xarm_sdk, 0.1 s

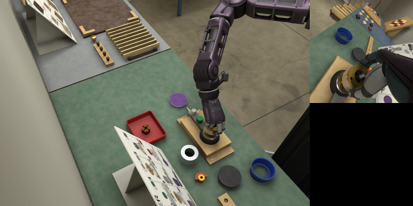R 448 -186 110, 2 -1 -100, 16 99 -1, 47, tips 12 5 104, 20 65 105, 6 64 105, -9 36 47, -18 35 43. Base. Camera 871 156 861, -31 -55 -78, -87 49 0
arm.set_servo_cartesian([448.5, -186.3, 109.7, -179.7, 1.4, 171.0])
arm.set_gripper_position(498)
arm.move_thumb(12.0, 4.7, 104.4)
arm.move_index(20.1, 64.7, 105.4)
arm.move_middle(5.7, 64.2, 105.3)
arm.move_ring(-8.5, 36.1, 46.7)
arm.move_little(-18.1, 34.7, 42.9)
base.move(0.0, 0.0, 0.0)

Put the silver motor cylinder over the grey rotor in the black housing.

arm.set_servo_cartesian([448.2, -185.6, 102.4, -179.7, 1.4, 171.0])
arm.set_gripper_position(340)
arm.move_thumb(11.7, 20.6, 103.4)
arm.move_index(19.8, 56.7, 104.3)
arm.move_middle(5.5, 55.6, 103.8)
arm.move_ring(-8.8, 35.5, 47.1)
arm.move_little(-17.7, 34.7, 43.0)
base.move(0.1, -0.1, 0.0)
